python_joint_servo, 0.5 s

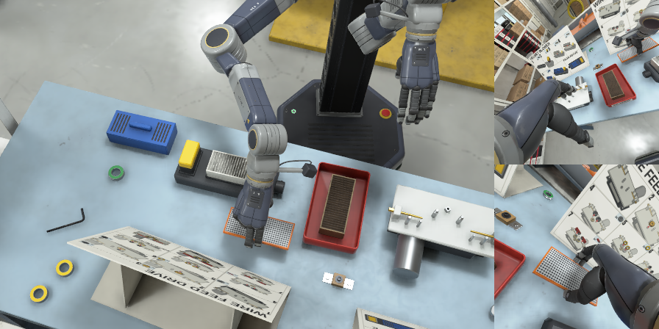R joints 36 79 -73 57 51 -66 35, 699 -303 919, 0 0 -100, 97 -24 0, 62, tips 16 8 124, 24 85 125, 6 85 125, -10 43 56, -22 41 51. L joints -57 80 26 90 -59 -116 -8, 476 -4 1141, 0 0 -100, -100 0 0, 96, tips 15 12 123, 21 -106 124, 4 -106 125, -13 -107 122, -28 -104 102. Torso joints 528. Camera 1210 -299 2165, -48 -3 -88, -4 100 -1
right.servo_j([0.631, 1.374, -1.282, 0.993, 0.892, -1.152, 0.612])
right.gripper.move(0.062)
right.move_thumb(0.016, 0.008, 0.124)
right.move_index(0.024, 0.085, 0.125)
right.move_middle(0.006, 0.085, 0.125)
right.move_ring(-0.010, 0.043, 0.056)
right.move_little(-0.022, 0.041, 0.051)
left.servo_j([-0.987, 1.402, 0.459, 1.569, -1.034, -2.017, -0.131])
left.gripper.move(0.096)
left.move_thumb(0.015, 0.012, 0.123)
left.move_index(0.021, -0.106, 0.124)
left.move_middle(0.004, -0.106, 0.125)
left.move_ring(-0.013, -0.107, 0.122)
left.move_little(-0.028, -0.104, 0.102)
torso.move(0.528)

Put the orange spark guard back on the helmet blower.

right.servo_j([0.650, 1.488, -1.225, 1.031, 0.966, -1.274, 0.587])
right.gripper.move(0.047)
right.move_thumb(0.017, 0.026, 0.123)
right.move_index(0.023, 0.075, 0.124)
right.move_middle(0.006, 0.077, 0.123)
right.move_little(-0.021, 0.041, 0.051)
left.servo_j([-0.986, 1.409, 0.457, 1.564, -1.036, -2.020, -0.131])
torso.move(0.526)
